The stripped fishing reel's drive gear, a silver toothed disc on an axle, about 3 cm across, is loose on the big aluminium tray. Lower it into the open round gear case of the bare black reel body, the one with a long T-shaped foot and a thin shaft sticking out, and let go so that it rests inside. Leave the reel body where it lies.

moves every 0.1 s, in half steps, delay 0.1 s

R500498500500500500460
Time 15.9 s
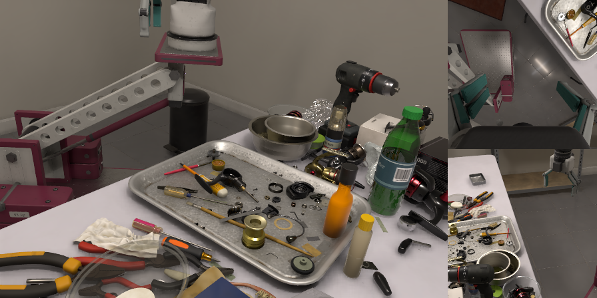C527 R458545478498600499506500400120e472430548

R514506490500500500460
R538518472500500500460
R556530459500500500460
R565538453500500500464
R566542451
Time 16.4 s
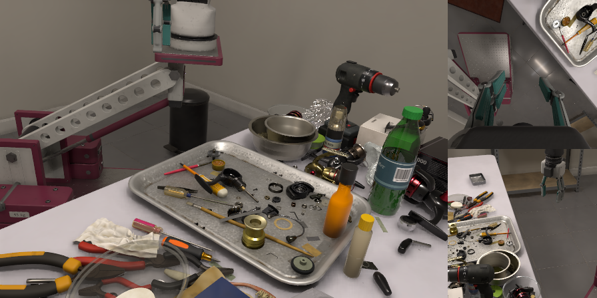C527 R469551470498600500506500400041e474433538

R564542449
R564544449
R566550451
R561554454
R561556456
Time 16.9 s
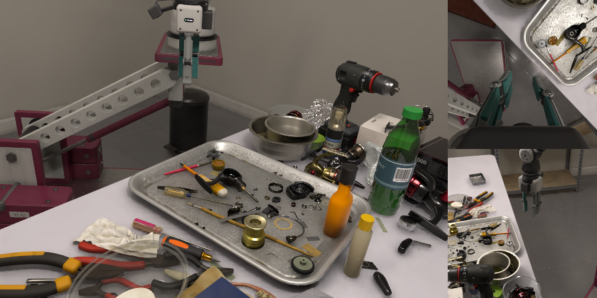C527 R486565456498600500506500400040e481443520

R557560455
R552564461
R546566468
R539564475
R525552484
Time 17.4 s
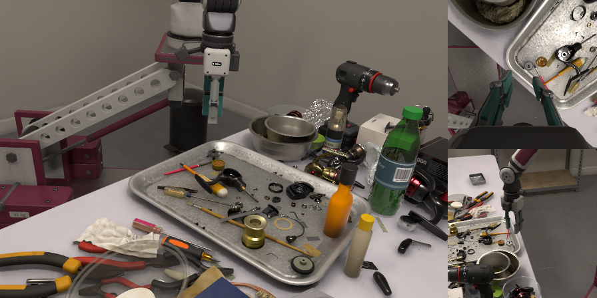C527 R500583446498600500506500400040e489457505

R514538490
R505520495
hold
hold
hold
hold
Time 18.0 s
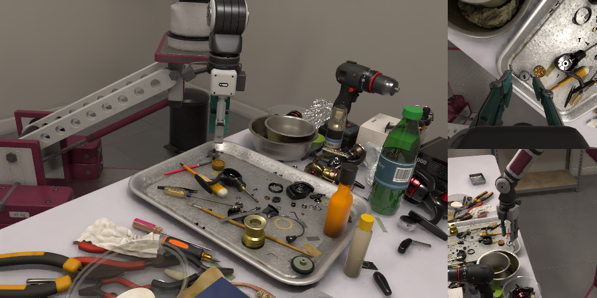C527 R502589444498600500506500400040e491461502

R500496502
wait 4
R498496502
R497494504
R497492504
hold
hold
hold
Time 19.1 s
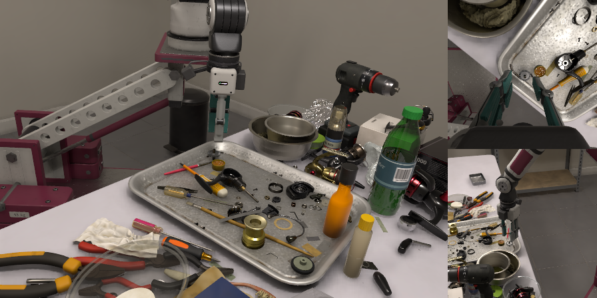C527 R502589445498600500506500400040e491461502

R498518498500500500487
R497538493
R497540493
R499528496
R500512500
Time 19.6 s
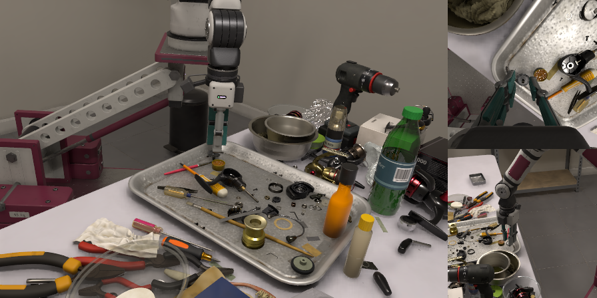C527 R502597443498600500506500400027e492467498

hold
R498496502
hold
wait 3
R500496502500500500480
hold
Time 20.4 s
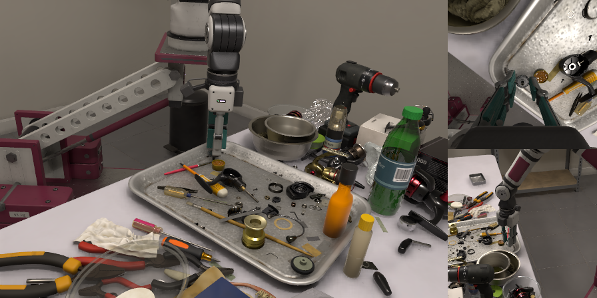C527 R502598443498600500506500400026e492467497

hold
hold
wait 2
R500492502
R500484502
R502470498500500502500
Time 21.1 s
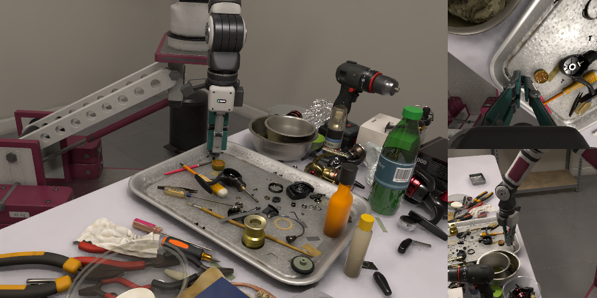C527 R502597443498600500506500400006e492466498

R508454491499500508500
R519448475498500512500
R532454457500500512500
R541468442499500514500
R545486433498500514500
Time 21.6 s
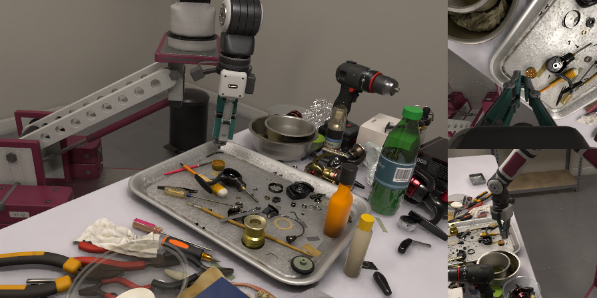C527 R507586436490599499506500400006e501467500

R544500435498500514500
R537510444498500512500
R528514458498500510500
R517512473
R511506486498500502500
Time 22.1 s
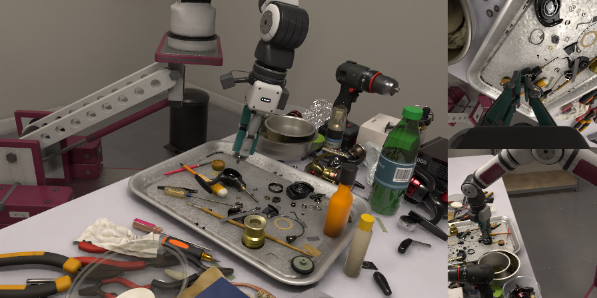C527 R517589421479598499506500400006e510481494

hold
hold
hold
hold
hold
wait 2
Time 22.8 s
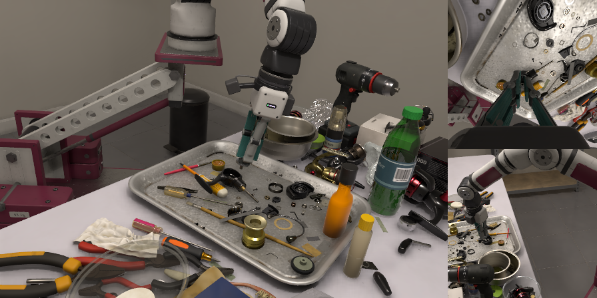C527 R518589420479598498506499400006e511482494

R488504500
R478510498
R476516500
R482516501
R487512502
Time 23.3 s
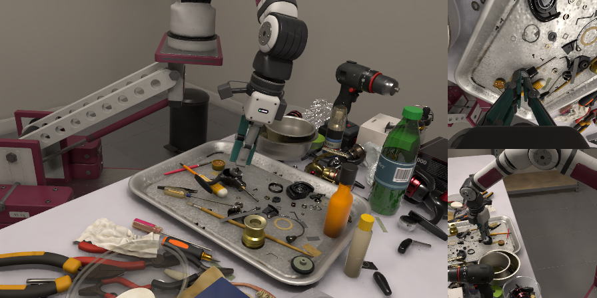C527 R514593419479598498506499400003e509484492

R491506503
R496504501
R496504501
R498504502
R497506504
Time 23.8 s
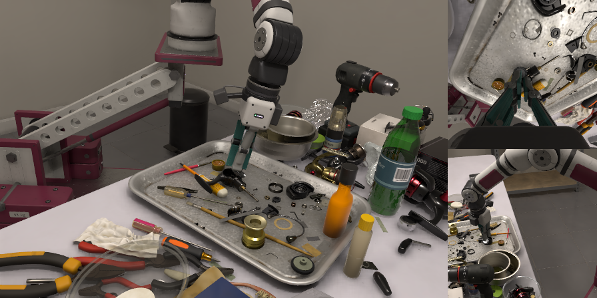C527 R513594419479598498506499400003e508484492

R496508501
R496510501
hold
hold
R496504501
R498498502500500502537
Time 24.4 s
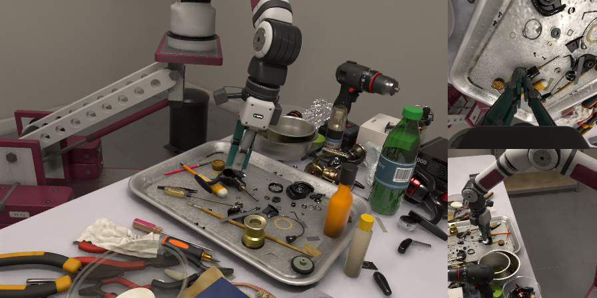C527 R513595419479598498506499400003e508484492

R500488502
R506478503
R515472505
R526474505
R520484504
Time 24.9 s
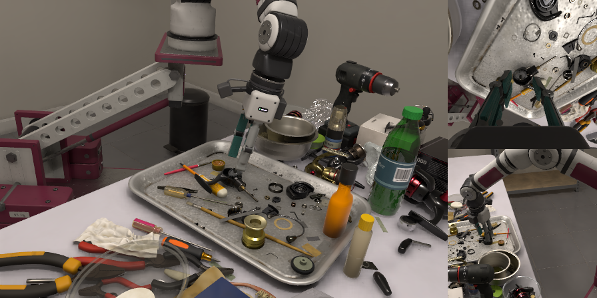C527 R516590420478598498506499400040e510482494

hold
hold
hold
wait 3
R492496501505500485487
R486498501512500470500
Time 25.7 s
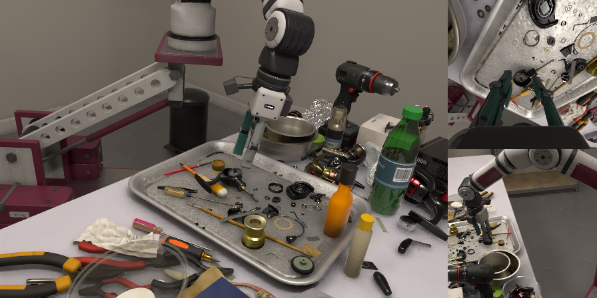C527 R517590420482598499506500400034e508482493

R480502500513502464500
R486508501513502464500
R486510501510500465500
R486512501509500471500
R492510501505500483500
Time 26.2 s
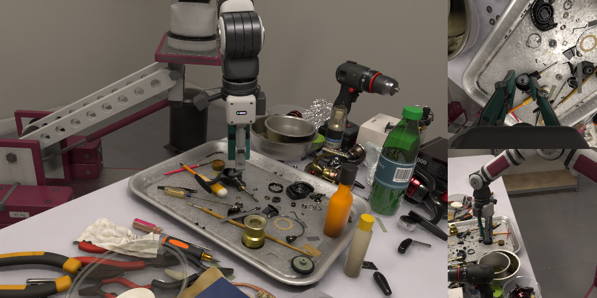C527 R513593420512599510507509401027e488484487

R498508500
R500502502500500498500
hold
R498496502
hold
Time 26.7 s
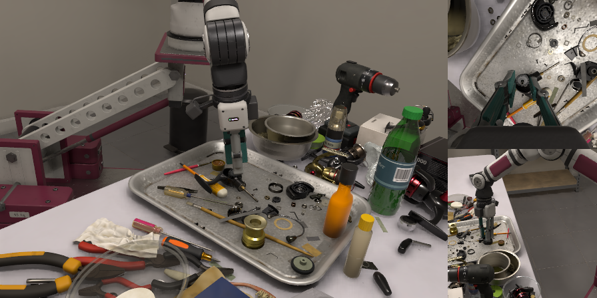C527 R512595420515598511507510401027e486486486

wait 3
R500500502500500500486
R500504502
R500504502
R500502502
hold
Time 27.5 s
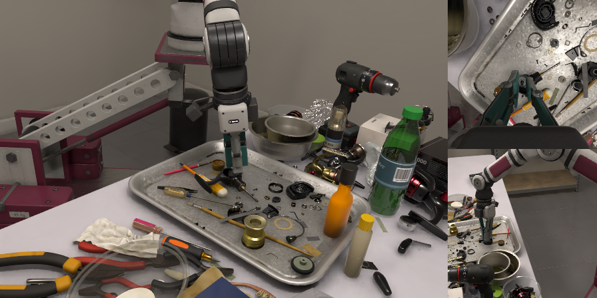C527 R513596420515598511507510401013e486487486

hold
R500496502498500500494
hold
hold
R500496502500500500497
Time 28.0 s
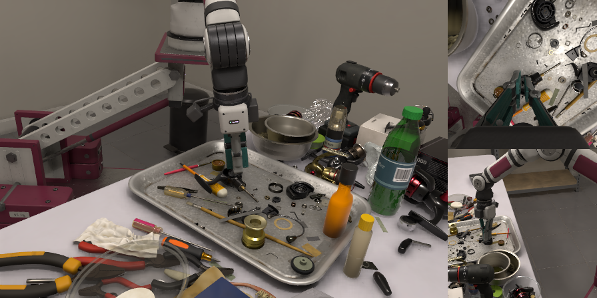C527 R513596420515598510507509401006e486486486

R498494502
R498490502
R498484502500500502500
R504476503496500513500
R511470504489500528500
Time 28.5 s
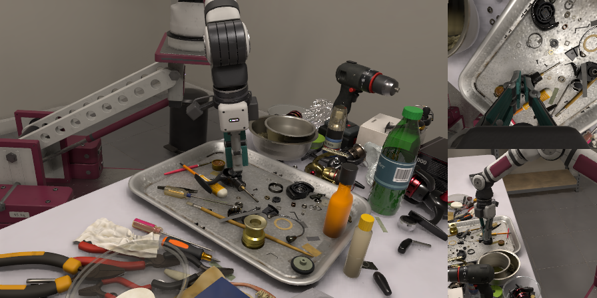C527 R513594420513599510507509401005e489484487

R520472504487498536500
R520480502487498538500
R518490499487498536500
R516494501488498532500
R508496501492500521500
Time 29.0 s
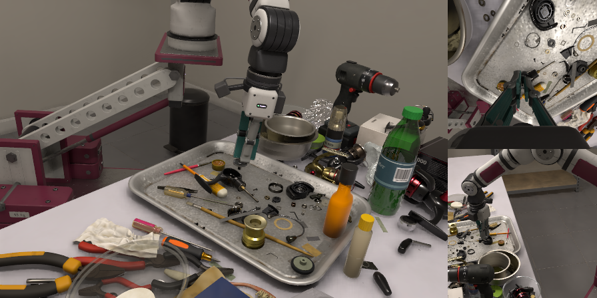C527 R517590420482598499507500400005e510482494

hold
R498496500498500502500
hold
hold
R500496502
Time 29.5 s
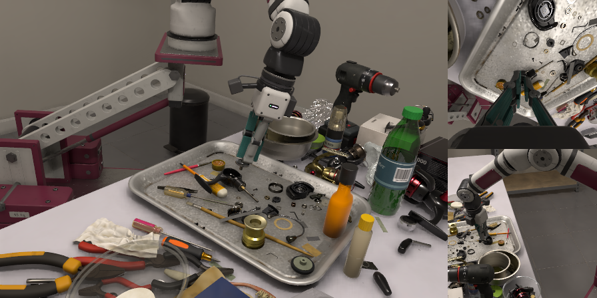C527 R519590420475597496507497400005e513482495

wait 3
R487502502
R477508502
R475512502
R481514503
R487512502
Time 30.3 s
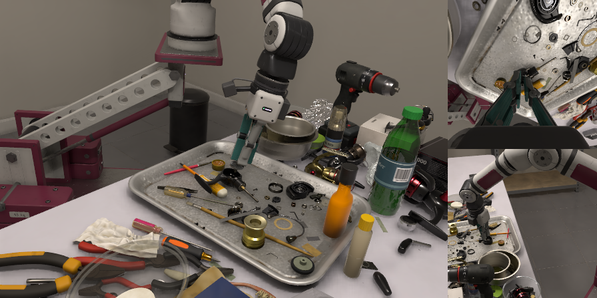C527 R515592420476597496507498400005e511483494

R494508501
R498504500
R498504502
R498502502
R498502502
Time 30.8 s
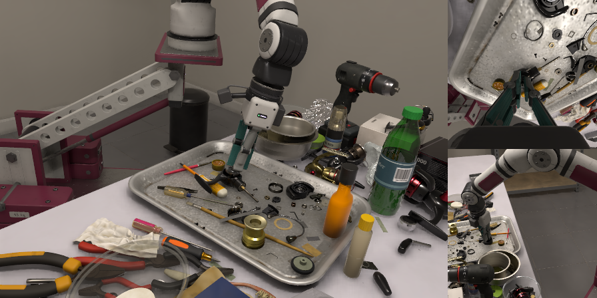C527 R514595420476597496507497400005e511484493

R498502500
R498504502
hold
R498504502
hold
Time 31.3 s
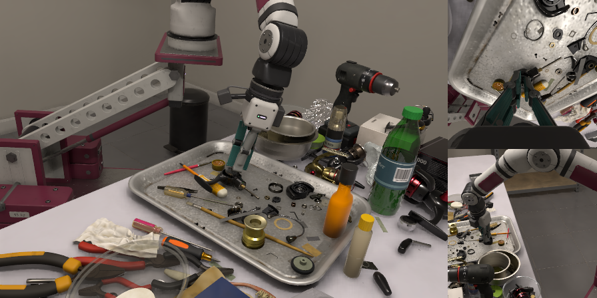C527 R514595420475597496507497400005e511484493

hold
R500494502
R500486502
hold
hold
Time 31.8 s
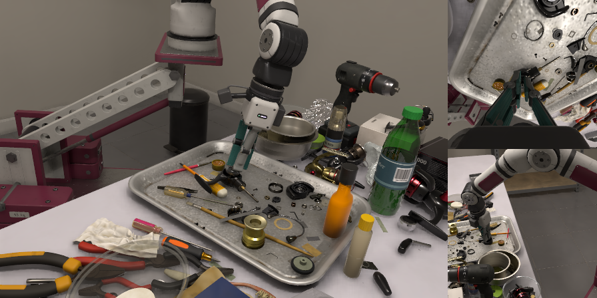C527 R514594420475597496507497400005e511483493

R498500502
R498502500
R498504500
R498504502
R498502502
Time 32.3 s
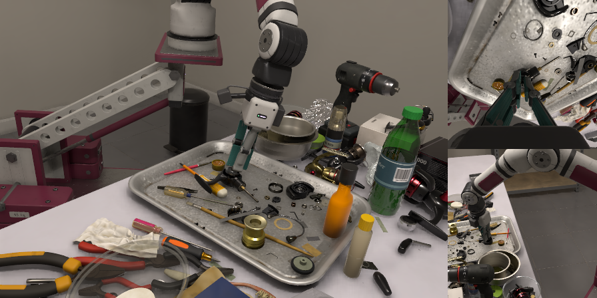C527 R514595420475597496507498400005e511484493

R498504502
hold
hold
R498494502
R500488502
R500488502
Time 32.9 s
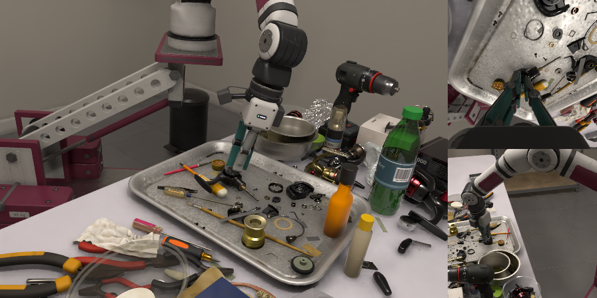C527 R514595420475597496507498400005e511484493

hold
R498498502
R498502502
R498504502
R498504502
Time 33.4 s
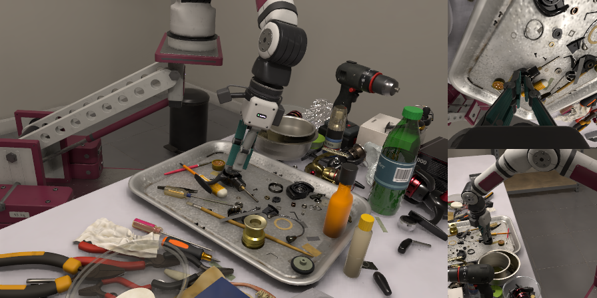C527 R513595420476597496507498400005e511484493

R498502502
R498504502
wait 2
R500496502
R502488502
R502486502
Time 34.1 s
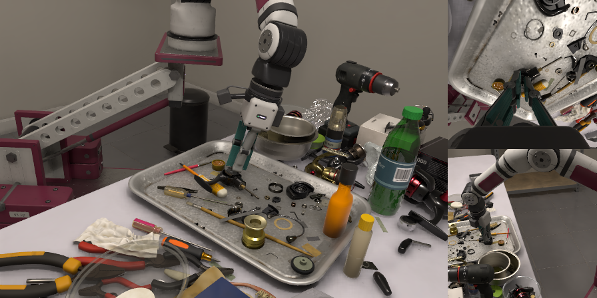C527 R514595420475597496507498400005e511484493

R502490502
R500500502
R498502502
R496502501
R496502501
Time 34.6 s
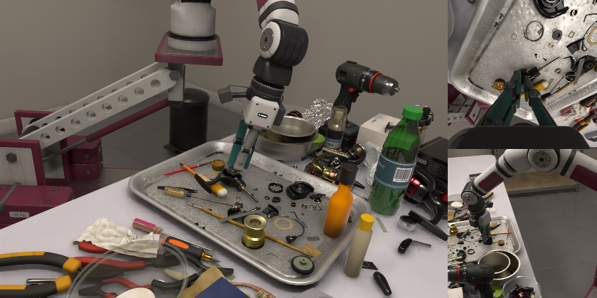C527 R514595420476597496507497400005e511484493

R496504501
R498502500
hold
hold
R500494500
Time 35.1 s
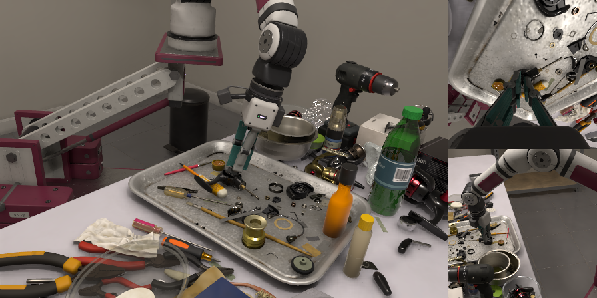C527 R514595420475597496507498400005e511484493

R500488500
R500486500
hold
R498498502
R498504502
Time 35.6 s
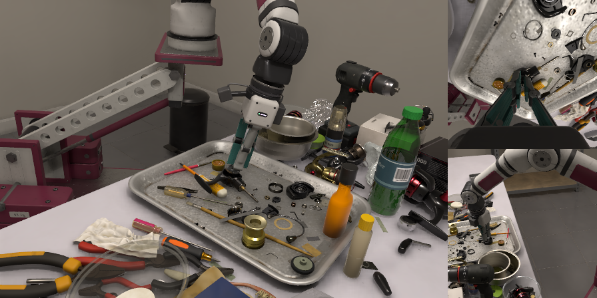C527 R514594420476597496507497400005e511484493

R498504502
R498502502
R498502500
R498504500
hold
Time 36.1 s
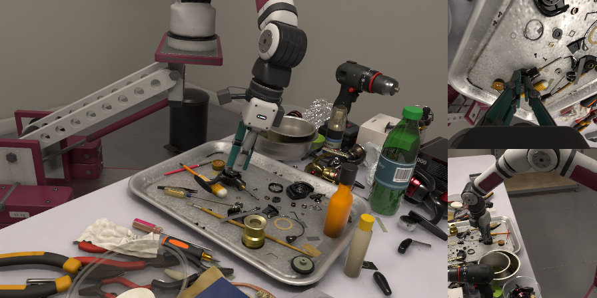C527 R514595420475597496507498400005e511485493

hold
R498496502
R500488500
R498486500
hold
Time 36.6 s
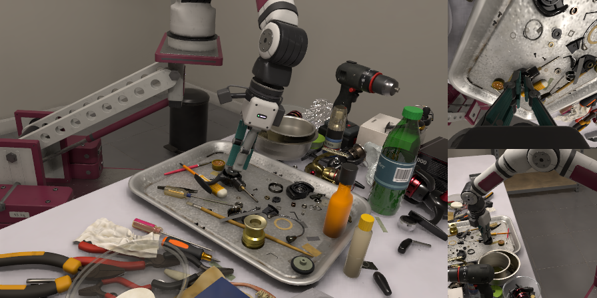C527 R514594419475597496507498400005e511484493

R498494500
hold
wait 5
R497498504
R497498506
R497498504
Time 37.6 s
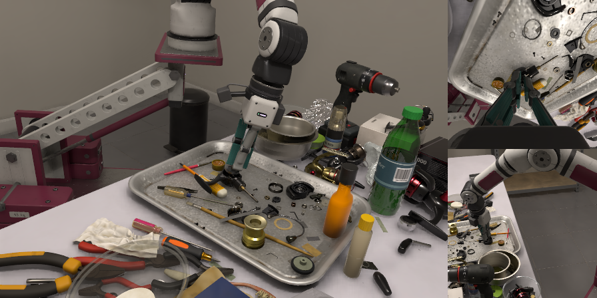C527 R513594419476597496507497400005e510484493

R500500502
R498502502
R498502502
R496502501
R496502501
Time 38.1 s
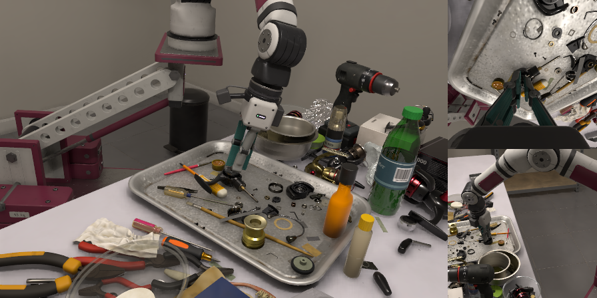C527 R513595420476597496507497400005e510484493

R496502501
R498502502
hold
hold
hold
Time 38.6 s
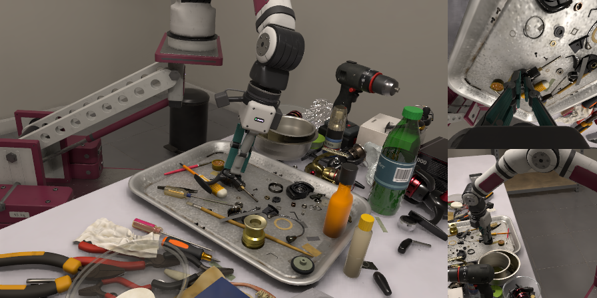C527 R513597420475597496507497400005e510485492

R500496500500500500507
hold
R498496502
hold
R500492502
R502486502
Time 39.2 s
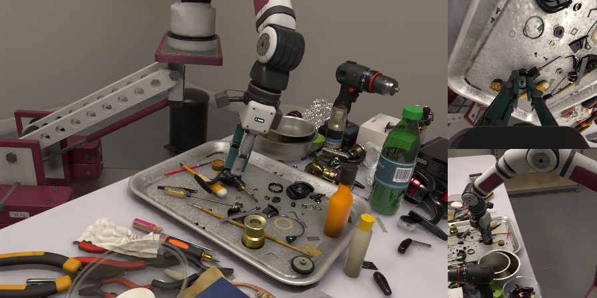C527 R513596419475597496507498400013e510485492

R506472503500500500512
R508458503
R508442503501500492525
R504428503504500480500
R498424502504500476500
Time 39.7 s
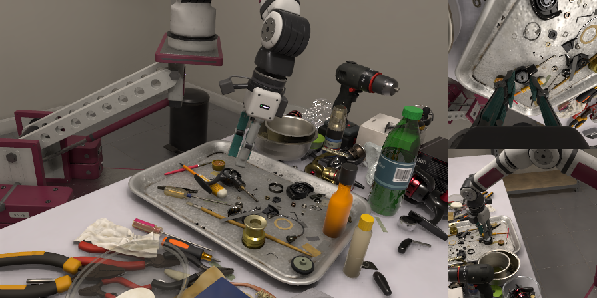C527 R515586420479598497507498400040e506477495

R498438502504500480500
R498460502502500488500
R498480502
hold
hold
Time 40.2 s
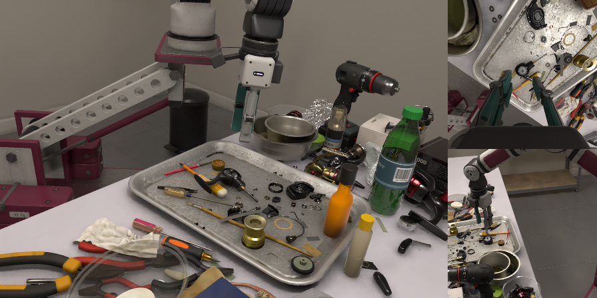C527 R514576420491600498507499400040e500471497

hold
hold
hold
hold
hold
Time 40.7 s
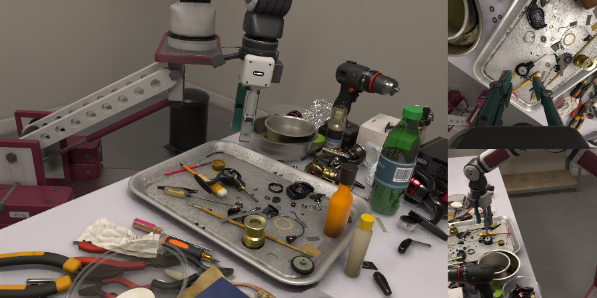C527 R514576420491600498507499400040e500471496

hold
hold
hold
hold
hold
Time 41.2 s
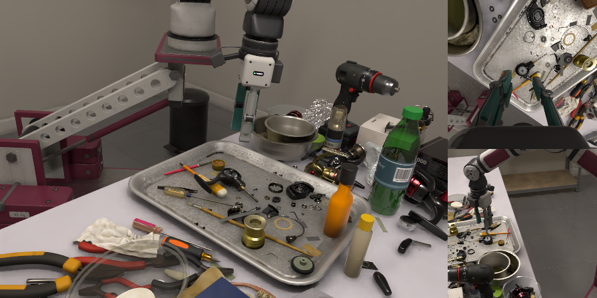C527 R514576420491600498507499400040e500472496

done
